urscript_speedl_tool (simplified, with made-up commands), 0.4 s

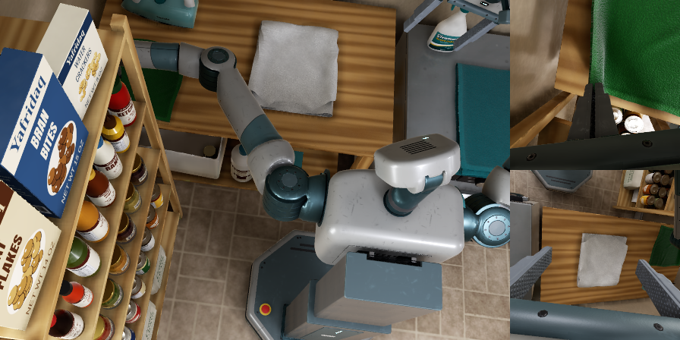R 460 948 714, -31 95 4, -94 -31 12, 128. L -424 1453 833, -18 98 7, 95 16 26, 2. Camera 2403, 5 93 36, 100 -5 0

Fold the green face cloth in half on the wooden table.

right: speedl(in_tool([0.000, 0.000, 0.000, 0.00, 0.00, 0.00]), a=5)
right: rq_move(0)
left: speedl(in_tool([-0.036, 0.104, -0.045, -0.15, -0.16, 0.68]), a=5)
left: rq_move(255)
